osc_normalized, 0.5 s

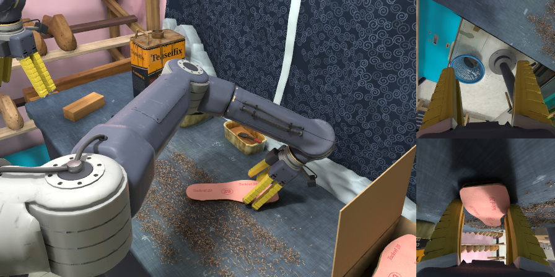R 441 -593 17, 20 51 -84, -93 36 0, 85. L 621 -15 250, 0 0 -100, -46 -89 0, 110. Camera -284 -319 732, 80 -16 -58, -15 -99 5

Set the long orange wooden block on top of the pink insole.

[0.000, 0.000, 0.000, 0.000, 0.000, 0.000, -0.92, 0.000, 0.000, 0.000, 0.000, 0.000, 0.000, -1.00]
